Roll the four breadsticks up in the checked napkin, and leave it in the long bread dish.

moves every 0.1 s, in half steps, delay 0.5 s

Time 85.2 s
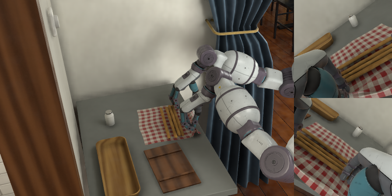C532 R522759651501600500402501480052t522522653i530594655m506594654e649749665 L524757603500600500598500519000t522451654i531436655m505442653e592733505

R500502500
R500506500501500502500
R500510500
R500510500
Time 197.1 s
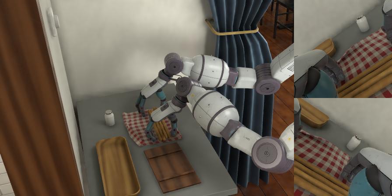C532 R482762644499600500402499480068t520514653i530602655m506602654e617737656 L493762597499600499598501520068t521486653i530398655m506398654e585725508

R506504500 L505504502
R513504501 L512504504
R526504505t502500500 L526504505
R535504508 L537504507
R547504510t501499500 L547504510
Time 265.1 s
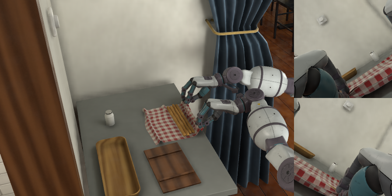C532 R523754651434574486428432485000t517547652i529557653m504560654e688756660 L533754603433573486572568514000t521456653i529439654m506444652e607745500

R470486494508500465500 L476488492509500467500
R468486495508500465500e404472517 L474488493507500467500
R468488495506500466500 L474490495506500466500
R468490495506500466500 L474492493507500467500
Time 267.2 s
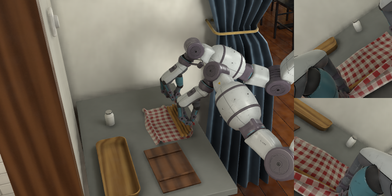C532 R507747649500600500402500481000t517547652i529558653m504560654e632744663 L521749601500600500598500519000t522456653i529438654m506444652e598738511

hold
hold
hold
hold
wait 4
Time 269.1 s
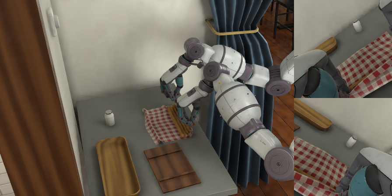C532 R507747649500600500402500481000t517547652i529558653m504560654e632744663 L521749601500600500598500519000t522456653i529438654m506444652e598738511

hold
hold
hold
hold
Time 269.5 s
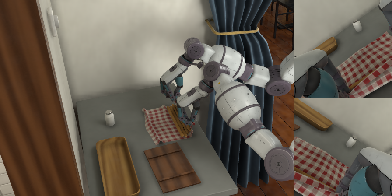C532 R507747649500600500402500481000t517547652i529558653m504560654e632744663 L521749601500600500598500519000t522456653i529438654m506444652e598738511

hold
hold
hold
hold
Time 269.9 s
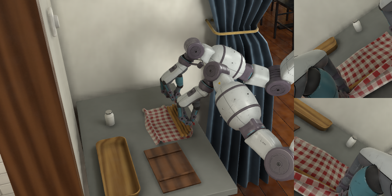C532 R507747649500600500402500481000t517547652i529558653m504560654e632744663 L521749601500600500598500519000t522456653i529438654m506444652e598738511

hold
hold
hold
hold
hold
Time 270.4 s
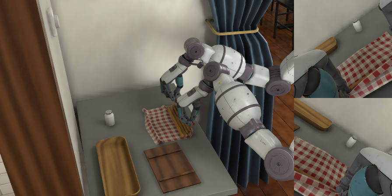C532 R507747649500600500402500481000t517547652i529558653m504560654e632744663 L521749601500600500598500519000t522456653i529438654m506444652e598738511

hold
hold
hold
hold
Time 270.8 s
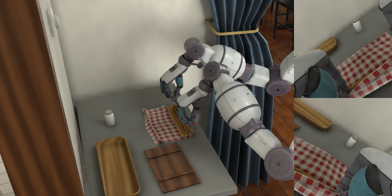C532 R507747649500600500402500481000t517547652i529558653m504560654e632744663 L521749601500600500598500519000t522456653i529438654m506444652e598738511

hold
hold
hold
hold
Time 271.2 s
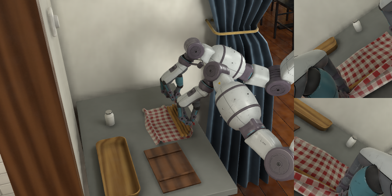C532 R507747649500600500402500481000t517547652i529558653m504560654e632744663 L521749601500600500598500519000t522456653i529438654m506444652e598738511

hold
hold
hold
hold
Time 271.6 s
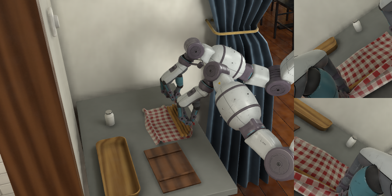C532 R507747649500600500402500481000t517547652i529558653m504560654e632744663 L521749601500600500598500519000t522456653i529438654m506444652e598738511

hold
hold
hold
hold
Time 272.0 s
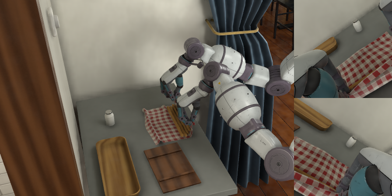C532 R507747649500600500402500481000t517547652i529558653m504560654e632744663 L521749601500600500598500519000t522456653i529438654m506444652e598738511

hold
hold
hold
R489498498 L486500497
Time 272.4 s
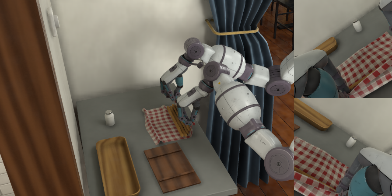C532 R507747649500600500402500481000t517547652i529558653m504560654e632744663 L521749601500600500598500519000t522456653i529438654m506444652e598738511

R477498496 L473498495
R467500493 L466500494e482486498
R467504491 L466506494e484486497
R469508492 L466508494
R474506495 L473508495
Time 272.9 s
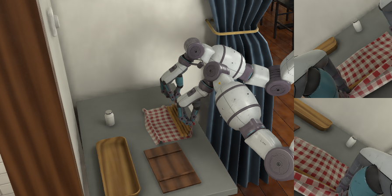C532 R507747649500600500402500481000t517547652i529558653m504560654e632744663 L521749601500600500598500519000t522456653i529438654m506444652e598738511

R486506497 L486506497
L496502500
hold
hold
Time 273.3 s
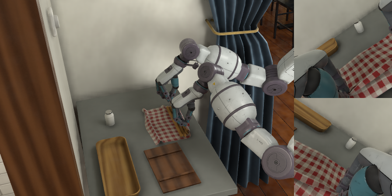C532 R501748647501600500402500481000t517547652i529558653m504560654e627742661 L515749600500600500598500519000t522456653i529438654m506444652e595736511

hold
hold
hold
hold
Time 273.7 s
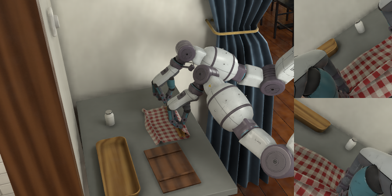C532 R497749646500600500402500481000t517547652i529558653m504560654e624741660 L511750599500600500598500519000t522456653i529438654m506444652e594735511

hold
hold
hold
hold
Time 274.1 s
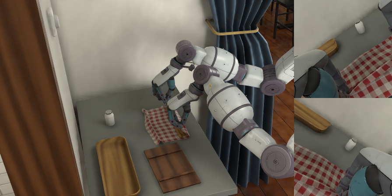C532 R497749646500600500402500481000t517547652i529558653m504560654e625741660 L511750599500600500598500519000t521456653i529438654m506444652e594735511

hold
hold
hold
hold
hold
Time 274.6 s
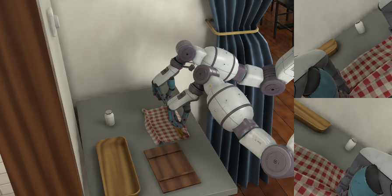C532 R497749646500600500402500481000t517547652i529558653m504560654e625741660 L511750599500600500598500519000t521456653i529438654m506444652e594735511

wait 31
R496512501 L496506500
R494522500 L489510498
R493528498 L486514497
R493524498 L484512497
L491508499
R500504500
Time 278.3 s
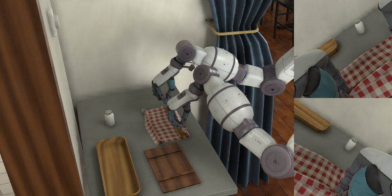C532 R497749646500600500402500481000t517547652i529558653m504560654e625741660 L511750599500600500598500519000t521456653i529438654m506444652e594735511

hold
hold
hold
hold
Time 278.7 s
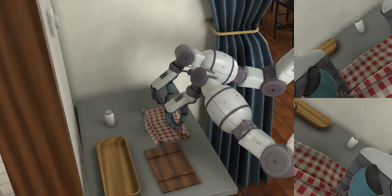C532 R496754646500600500402500481000t517547652i529558653m504560654e625741659 L508753599500600500598500519000t521456653i529438654m506444652e594735511

hold
hold
R498498501i500484492m503491495 Lt503471488i500521491m501505497
Rt506516494i500497498m502500497 Lt502482493i500510496m500497500
